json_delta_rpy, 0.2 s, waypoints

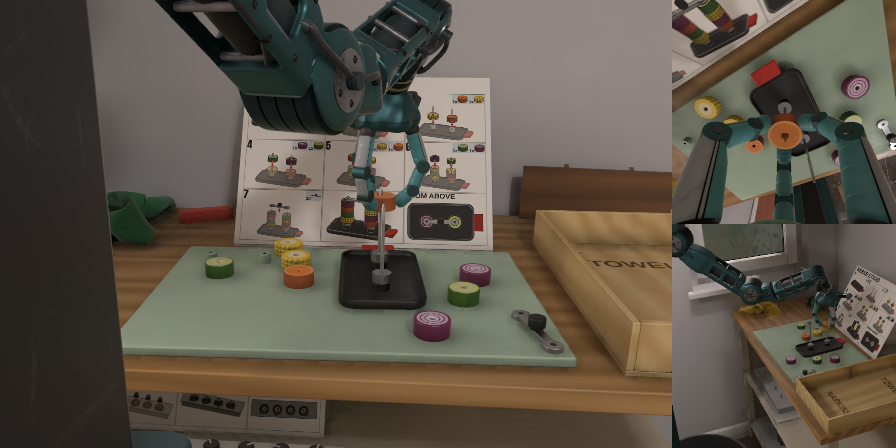R 610 -204 122, 0 0 -100, -87 -50 0, 34, tips 0 -25 152, 23 13 152, -22 12 152. Camera -232 -166 331, 96 3 -28, 3 -100 0

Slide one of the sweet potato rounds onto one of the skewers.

{"arm": {"position": {"x": 0.0, "y": 0.0, "z": -6.5}, "rotation": {"roll": 0.0, "pitch": -0.1, "yaw": 0.0}, "grip": 0.13, "thumb": {"thumb_x": 0.0, "thumb_y": 10.5, "thumb_z": -4.5}, "index": {"index_x": -13.0, "index_y": -10.0, "index_z": -6.5}, "middle": {"middle_x": 14.5, "middle_y": -8.0, "middle_z": -7.0}}}
